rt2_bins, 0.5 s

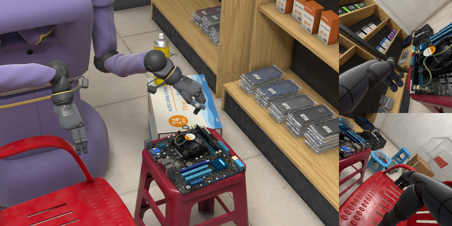R 569 54 550, 0 0 -100, 100 0 0, 83, tips 17 -11 104, 26 92 107, 7 92 107. L 543 449 534, 9 28 -96, -71 -65 -26, 0, tips 44 -85 67, 26 -41 107, 7 -41 107. Camera 1852 -184 1602, -74 31 -60, 38 92 0

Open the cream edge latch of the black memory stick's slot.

0 128 128 128 128 128 128 0 128 128 128 128 128 128 128 128 128 134 125 108 128 128 126 253 128 128 128 128 128 128 128 128 128
